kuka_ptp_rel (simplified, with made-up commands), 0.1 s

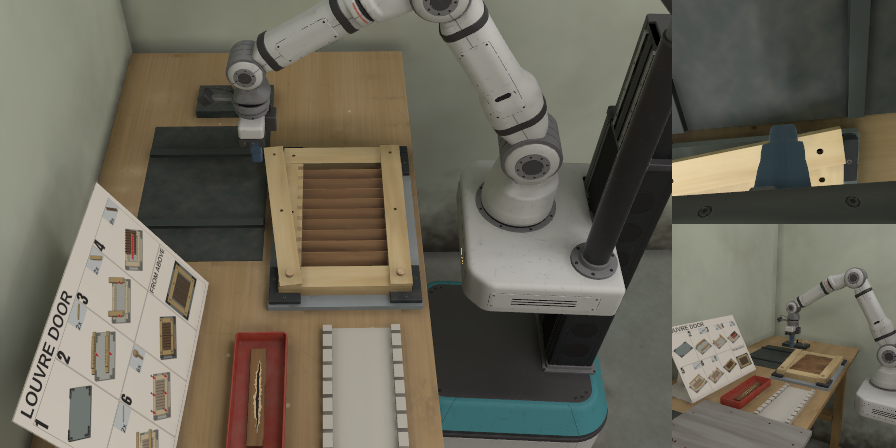R joints 1 25 99 0 56 -4, 592 -6 63, 0 0 -100, 5 -100 0, 0. Torso joints 380. Base. Camera 374 1135 1175, 3 -66 -75, -100 -5 0

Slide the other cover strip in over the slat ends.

PTP_REL {A1 -0.07, A2 0.43, A3 0.04, A4 -0.01, A5 -0.46, A6 0.08}
GRIP(3.4)
